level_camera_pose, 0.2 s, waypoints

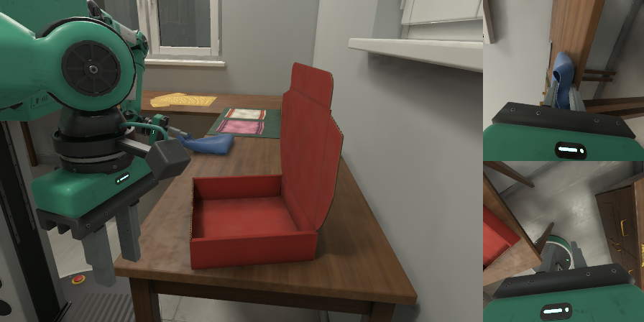R -132 234 267, 0 100 0, -35 0 -94, 30. L -211 365 1079, 95 28 -10, -28 96 3, 24. Base. Camera 404, 1 39 92, 100 -2 0
R467559317500600500465500406030 L447591520595528490472596503024 B500500500

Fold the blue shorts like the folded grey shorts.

L448590520592538490462592504041
